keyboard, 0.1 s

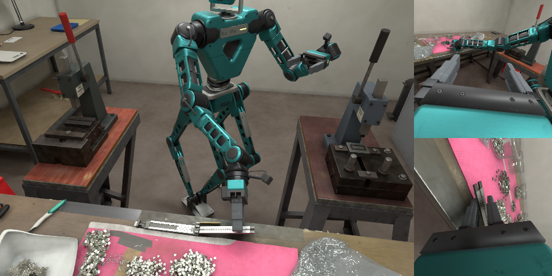R 92 677 540, -3 49 -87, -23 -85 -48, 20. L 370 446 1131, -78 7 -62, -62 5 78, 94. Camera 1464, 1 57 82, 100 -1 0

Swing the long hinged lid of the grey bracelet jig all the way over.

R> d1 f4 i2 j1 x1
